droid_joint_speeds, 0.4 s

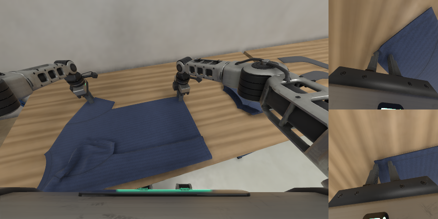R joints 75 7 -103 44 91 -70 -67, 560 -90 814, -1 0 -100, -97 -26 0, 27. L joints 72 40 -95 39 95 -68 -69, 544 427 814, 0 0 -100, -92 -39 0, 27. Torso joints 451. Base. Head 0 54. Camera 111 -1 1314, 58 0 -81, 0 -100 0

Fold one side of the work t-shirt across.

[-0.01, -0.02, 0.00, -0.04, 0.01, 0.00, -0.02, 0.83, 0.00, 0.00, 0.00, -0.01, 0.00, 0.01, -0.01, 0.82, 0.000, 0.000, 0.000, 0.000, 0.00, 0.00]
